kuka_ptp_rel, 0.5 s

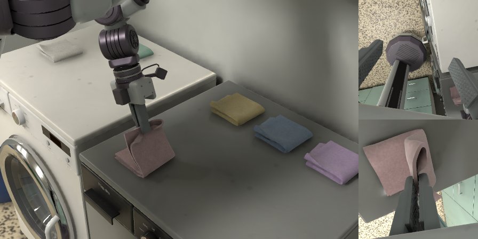R joints 94 46 -130 127 -76 -9 33, 291 -343 80, -24 -26 -94, -65 -68 35, 6. L joints 124 18 -118 86 -76 33 170, 550 135 354, 0 0 -100, 27 -96 0, 104. Torso joints 839. Camera -602 -439 738, 82 1 -57, 3 -100 2

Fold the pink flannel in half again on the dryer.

R: PTP_REL {A1 -9.22, A2 -14.87, A3 -1.64, A4 -19.40, A5 -1.13, A6 7.70, A7 -2.37}
R: GRIP(0.0)
L: PTP_REL {A1 0.18, A2 0.18, A3 0.45, A4 0.98, A5 -0.05, A6 -0.32, A7 0.85}
